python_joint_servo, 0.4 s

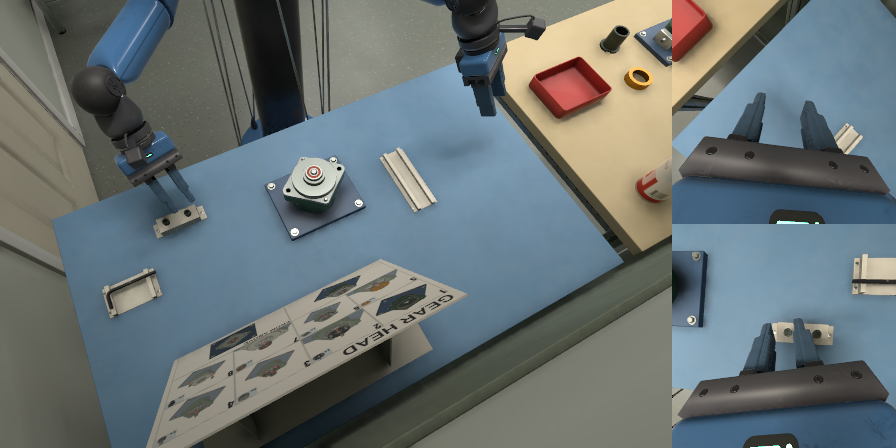R joints 21 -16 114 26 -74 130, 429 -250 69, 50 26 -83, 45 -89 -1, 26. L joints 19 -18 130 -15 -84 -153, 379 380 146, 35 40 -85, 75 -66 0, 47. Torso joints 804. Base. Camera 832 -63 763, -38 12 -92, 23 97 3
right.servo_j([0.368, -0.283, 1.981, 0.451, -1.299, 2.277])
right.gripper.move(0.026)
left.servo_j([0.330, -0.309, 2.260, -0.267, -1.458, -2.664])
left.gripper.move(0.047)
torso.move(0.804)
base.move(0.000, 0.000, 0.000)

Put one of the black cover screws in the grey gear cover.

right.servo_j([0.359, -0.277, 1.958, 0.445, -1.279, 2.280])
left.servo_j([0.329, -0.309, 2.260, -0.268, -1.458, -2.664])
